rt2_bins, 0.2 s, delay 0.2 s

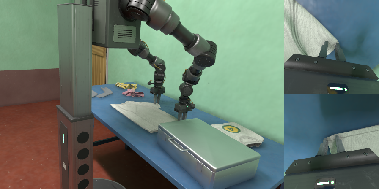R 474 -209 15, 0 0 -100, -100 4 0, 25. L 578 140 15, 0 0 -100, 100 -4 0, 24. Base. Camera -501 -994 541, 61 74 -29, 78 -61 8

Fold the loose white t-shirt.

0 128 128 127 127 129 128 219 128 128 128 128 128 128 215 128 128 128
